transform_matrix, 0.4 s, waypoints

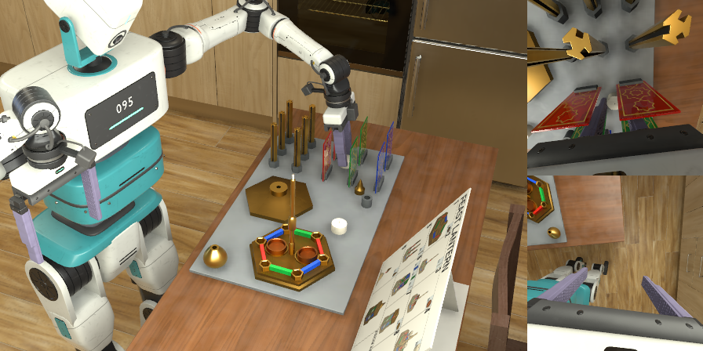R 274 -291 1167, 0 0 -100, 0 -100 0, 128. L 409 507 915, 16 4 -99, -24 97 0, 38. Base. Camera 1096 -835 1997, -46 65 -61, 82 57 -1
right matrix: 1.000 0.000 0.000 0.274 0.000 -1.000 0.000 -0.291 0.000 0.000 -1.000 1.167; gripper: 0.128
left matrix: -0.958 -0.235 0.162 0.409 -0.231 0.972 0.042 0.507 -0.167 0.003 -0.986 0.915; gripper: 0.038
base: 0.000 0.000 0.000

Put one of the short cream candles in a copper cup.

left matrix: -0.958 -0.235 0.162 0.409 -0.231 0.972 0.042 0.507 -0.167 0.003 -0.986 0.921; gripper: 0.032
